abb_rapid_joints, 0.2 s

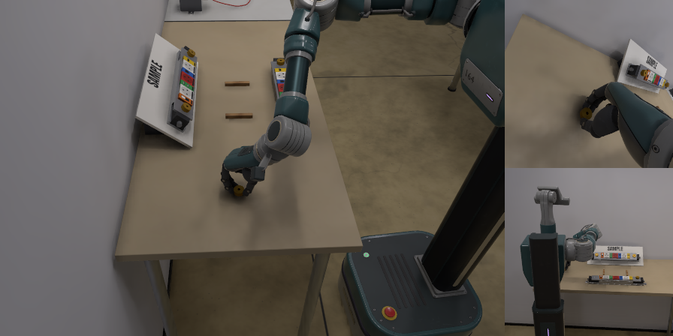R joints 89 13 -119 85 -125 76 -59, 595 -11 17, 0 0 -100, 82 -57 0, 17, tips 15 31 124, 24 64 125, 6 62 125, -10 41 62, -21 40 56. Torso joints 636. Base. Camera 670 647 744, -11 -70 -70, -99 14 2
MoveAbsJ [88.9,12.8,-119.2,85.4,-125.0,76.2,-59.1], vmax, fine, tool0;
g_MoveTo 17.3;
Set_thumb [15.2,30.8,123.8];
Set_index [23.6,63.5,125.3];
Set_middle [6.2,62.5,124.5];
Set_ring [-9.7,40.6,62.3];
Set_little [-20.9,39.9,56.1];
Set_torso [636.4];
Set_base [0.0,0.0,0.0];

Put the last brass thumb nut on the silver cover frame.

MoveAbsJ [90.9,13.6,-118.3,87.1,-123.6,77.4,-59.9], vmax, fine, tool0;
g_MoveTo 2.2;
Set_thumb [16.9,48.2,118.5];
Set_index [22.6,52.5,122.2];
Set_middle [6.0,54.2,121.3];
Set_ring [-9.7,40.6,59.3];
Set_little [-20.9,39.9,54.1];
